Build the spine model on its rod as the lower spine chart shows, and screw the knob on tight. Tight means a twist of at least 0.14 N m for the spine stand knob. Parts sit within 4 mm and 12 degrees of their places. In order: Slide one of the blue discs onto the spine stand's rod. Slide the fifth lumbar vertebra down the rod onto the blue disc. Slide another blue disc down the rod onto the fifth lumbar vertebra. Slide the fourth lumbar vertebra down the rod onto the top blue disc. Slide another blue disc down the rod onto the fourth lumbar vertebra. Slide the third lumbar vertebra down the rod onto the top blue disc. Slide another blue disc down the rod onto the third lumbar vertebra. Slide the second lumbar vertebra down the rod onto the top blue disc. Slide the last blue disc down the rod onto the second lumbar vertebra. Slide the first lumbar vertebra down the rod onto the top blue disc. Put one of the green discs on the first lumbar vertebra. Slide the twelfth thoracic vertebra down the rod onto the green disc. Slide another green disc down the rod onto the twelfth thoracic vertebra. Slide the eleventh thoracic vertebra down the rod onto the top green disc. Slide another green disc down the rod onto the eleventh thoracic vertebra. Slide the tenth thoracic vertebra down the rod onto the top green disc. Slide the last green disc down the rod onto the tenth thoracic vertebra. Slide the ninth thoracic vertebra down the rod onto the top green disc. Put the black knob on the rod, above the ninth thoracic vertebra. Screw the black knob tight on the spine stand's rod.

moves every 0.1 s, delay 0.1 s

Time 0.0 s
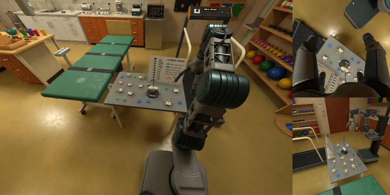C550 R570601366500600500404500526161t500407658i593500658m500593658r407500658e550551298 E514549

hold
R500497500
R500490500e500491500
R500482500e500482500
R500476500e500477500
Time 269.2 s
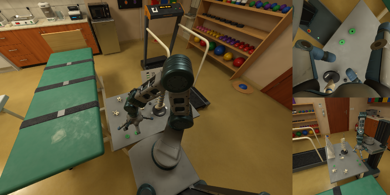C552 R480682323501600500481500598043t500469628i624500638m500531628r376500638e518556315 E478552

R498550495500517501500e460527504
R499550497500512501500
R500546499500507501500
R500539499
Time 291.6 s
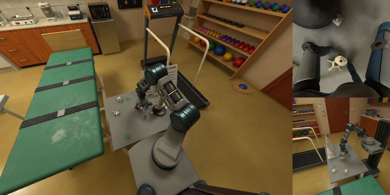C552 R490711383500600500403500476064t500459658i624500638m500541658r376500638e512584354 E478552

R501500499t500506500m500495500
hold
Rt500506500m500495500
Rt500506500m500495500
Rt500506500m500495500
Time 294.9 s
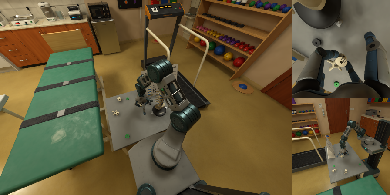C552 R490693383500600500403500476032t500477657i597500656m500527657r403500656e518572347 E478552

R501448500
R501448501499498500500
R502449501
R502449500
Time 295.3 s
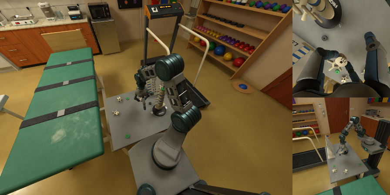C552 R491671383499600500404500474032t500477657i597500656m500527657r403500656e526562338 E478552

R501450500500499499500
R501450500500498499500
R502450500499498500500
R504449500499498500500
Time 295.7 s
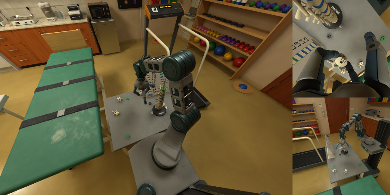C552 R492648383499600500404500472032t500477657i597500656m500527657r403500656e532555330 E478552

R504450501
R505450502
R507450502499499499500
R509449501499498500500
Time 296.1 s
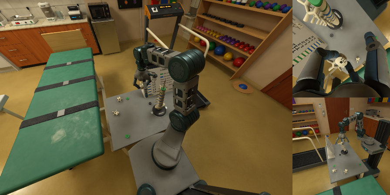C552 R494627383500600500405500470032t500477657i597500656m500527657r403500656e535552325 E478552

R510450500500498500500t500510496m500480491
R512450499500498500500
R515451499
R522454499499499499500
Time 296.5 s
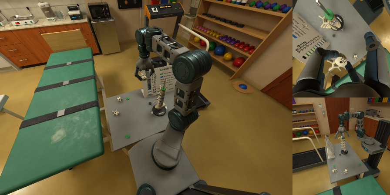C552 R499608382499600501405500468032t500477657i597500656m500527657r403500656e538551322 E478552

R529458498499498499500
R536466495
R544475494500499500500
R547487494500499500500
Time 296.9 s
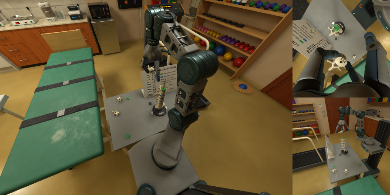C552 R514594380500600500406500466032t500477657i597500656m500527657r403500656e543550318 E478552

R547499494500499499500
R541515495
R534527496
R521530497
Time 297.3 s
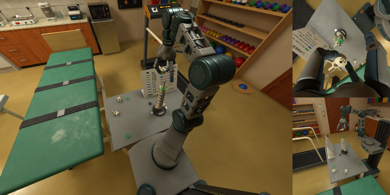C552 R531599378500600500406500465032t500476657i597500656m500527657r403500656e550550310 E478552

R509527498
R502519500
R500511500500500500500
R500505500
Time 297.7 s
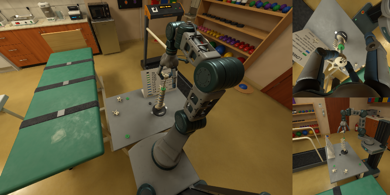C552 R533608378500600500406500465032t500476657i597500656m500527657r403500656e552549309 E478552

hold
hold
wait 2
R500500500
R500501500
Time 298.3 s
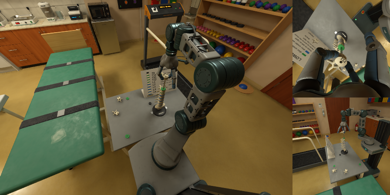C552 R533608378500600500406500465032t500476657i597500656m500527657r403500656e552549309 E478552

R500502500
R500503500
R501503500
R501502500
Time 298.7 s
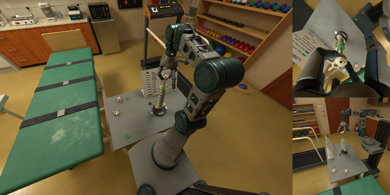C552 R533609378500600500406500465032t500476657i597500656m500527657r403500656e552549308 E478552

R500502500
R500502500
R500503500
hold
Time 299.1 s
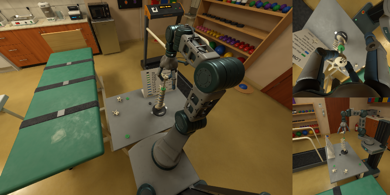C552 R534610378500600500406500465032t500477657i597500656m500527657r403500656e552549308 E478552

R500501500
hold
hold
R500502499
R500503499
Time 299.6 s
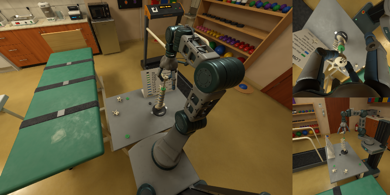C552 R533611378500600500406500465032t500476657i597500656m500527657r403500656e552549308 E478552

R500503500
R500503500
R499504500
R499504500
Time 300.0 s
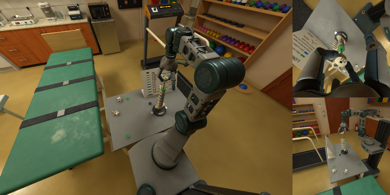C552 R534612377500600500406500465032t500476657i597500656m500527657r403500656e553549308 E478552

R500504500
R500504500
R500503500
R500503500
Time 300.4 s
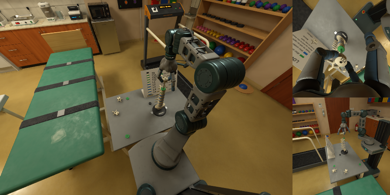C552 R533614377500600500406500465032t500476657i597500656m500527657r403500656e553549308 E478552

R501503500
R501503499
R500504500
R500504500
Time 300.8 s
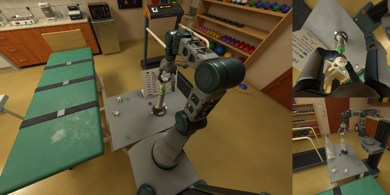C552 R534615377500600500406500465032t500477657i597500656m500527657r403500656e553549308 E478552

R500504500
R500503500
R500502500
hold
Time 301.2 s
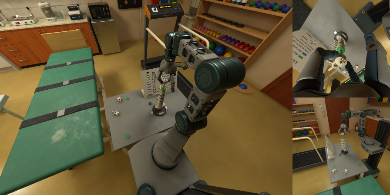C552 R533617377500600500406500465032t500477657i597500656m500527657r403500656e553550308 E478552

hold
hold
R500502500
R500504500
R500508500
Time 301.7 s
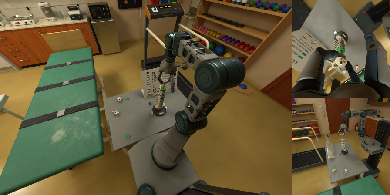C552 R533617377500600500406500465032t500477657i597500656m500527657r403500656e553550308 E478552

R500512500
R500515501
R500515501
R499516500
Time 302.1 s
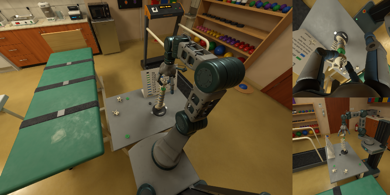C552 R533623378500600500406500465032t500477657i597500656m500527657r403500656e553550309 E478552

R499516500
R500515500
R501512500
R501508501
